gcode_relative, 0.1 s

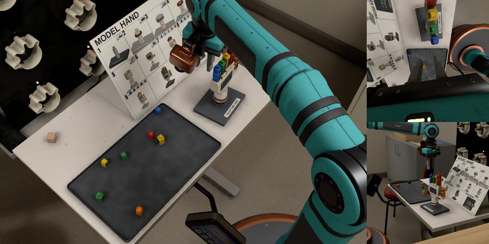R 465 -336 254, 0 0 -100, -100 5 0, 28. Camera 155 405 1089, 26 -52 -81, -90 -44 -1

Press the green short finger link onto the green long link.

G91 G1 X7.5 Y21.5 Z-9.5 A0.2 B0.0 C0.7 S28.5
